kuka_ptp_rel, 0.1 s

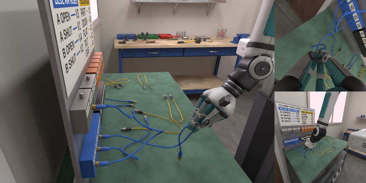R joints -49 37 128 54 -29 75, 476 326 162, 63 12 -77, 13 -99 -5, 0, tips 0 -6 149, 9 -4 152, 6 6 151, -3 4 150, -8 -3 151. Torso joints 849. Base. Camera 662 797 520, 0 -90 -45, -100 -1 1

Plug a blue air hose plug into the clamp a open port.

PTP_REL {A1 0.92, A2 -0.89, A3 0.41, A4 -3.60, A5 1.35, A6 -0.20}
GRIP(57.0)
